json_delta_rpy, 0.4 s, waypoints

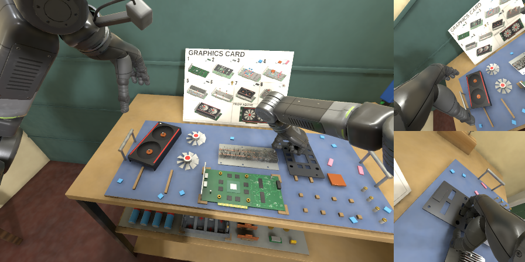R 626 -237 12, 2 0 -100, 0 -100 0, 21, tips 17 22 107, 17 72 107, 6 44 74, -10 40 66, -22 39 60. L 489 209 302, 0 0 -100, -100 0 0, 96, tips 15 12 123, 21 -106 124, 4 -106 125, -13 -107 122, -28 -104 102. Base. Camera 148 14 515, 73 12 -68, 14 -99 -2

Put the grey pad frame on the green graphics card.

{"right": {"position": {"x": -1.0, "y": -0.5, "z": -2.8}, "grip": 0.17, "thumb": {"thumb_x": 0.5, "thumb_y": 4.0, "thumb_z": 0.0}, "index": {"index_x": 0.5, "index_y": -3.1, "index_z": 0.9}, "middle": {"middle_x": 0.0, "middle_y": -0.1, "middle_z": 0.0}, "ring": {"ring_x": 0.1, "ring_y": 0.1, "ring_z": -0.6}, "little": {"little_x": 0.4, "little_y": -0.7, "little_z": -0.5}}, "left": {"position": {"x": -0.2, "y": -0.1, "z": 0.1}, "rotation": {"roll": 0.1, "pitch": 0.0, "yaw": 0.0}}}
